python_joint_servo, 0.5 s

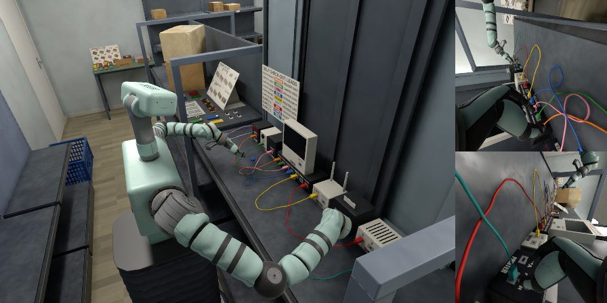R joints 41 54 -34 79 110 -53 -84, 602 -270 74, 71 2 -70, -2 100 0, 15, tips 13 20 104, 13 59 105, 6 37 62. L joints 15 72 -19 131 69 -53 -22, 435 260 115, 67 18 -72, -25 97 1, 14, tips 13 -20 104, 13 -58 105, 5 -36 62. Torso joints 387. Base. Camera -6 -838 882, 27 80 -53, 93 -36 -7
right.servo_j([0.722, 0.944, -0.585, 1.386, 1.921, -0.918, -1.469])
right.gripper.move(0.015)
right.move_thumb(0.013, 0.020, 0.104)
right.move_index(0.013, 0.059, 0.105)
right.move_middle(0.006, 0.037, 0.062)
left.servo_j([0.258, 1.258, -0.324, 2.278, 1.210, -0.918, -0.384])
left.gripper.move(0.014)
left.move_thumb(0.013, -0.020, 0.104)
left.move_index(0.013, -0.058, 0.105)
left.move_middle(0.005, -0.036, 0.062)
torso.move(0.387)
base.move(0.000, 0.000, 0.000)

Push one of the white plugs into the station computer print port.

right.servo_j([0.708, 1.008, -0.597, 1.492, 1.883, -0.885, -1.372])
right.gripper.move(0.014)
right.move_thumb(0.013, 0.021, 0.104)
left.servo_j([0.261, 1.258, -0.326, 2.277, 1.211, -0.920, -0.383])
left.move_thumb(0.012, -0.020, 0.104)
left.move_middle(0.005, -0.037, 0.062)
